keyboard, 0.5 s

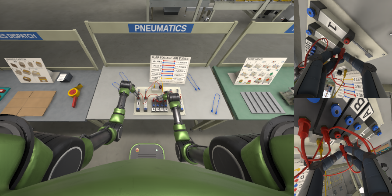R 111 815 475, -59 75 29, -68 -27 -68, 3, tips 0 -9 144, 12 12 147, -12 9 146. L -92 820 517, 46 89 0, -49 25 84, 0, tips 0 8 143, 12 -14 147, -12 -3 144. Base. Head 0 60. Camera 937, 0 87 50, 100 0 0

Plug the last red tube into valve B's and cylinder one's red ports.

R> d1 f22 i1 j1 x3 L> d1 f21 j1
